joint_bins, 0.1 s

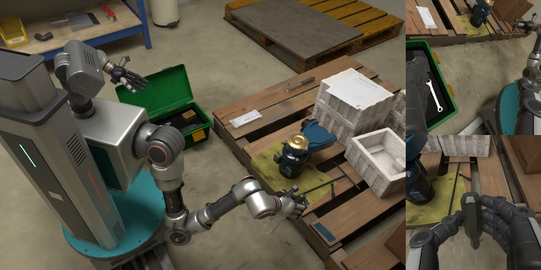R joints -15 3 74 136 36 -80 76, 207 -707 344, 62 -53 -58, -65 -76 0, 21, tips 0 -21 145, 23 17 147, 0 18 147, -23 18 147. L joints 30 23 -10 128 91 -97 95, 487 97 488, -3 -86 -51, -87 -23 43, 126, tips 0 76 145, 23 -74 147, 0 -74 147, -23 -74 147. Torso joints 134. Base. Camera -503 -642 1399, 63 27 -72, 35 -93 -4

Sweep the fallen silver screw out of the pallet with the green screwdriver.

128 128 128 128 128 128 128 12 128 128 128 128 128 128 128 128 128 128 128 128 128 128 128 128 128 128 128 255 128 128 128 128 128 128 128 128 128 128 128 128 128 130 131 129
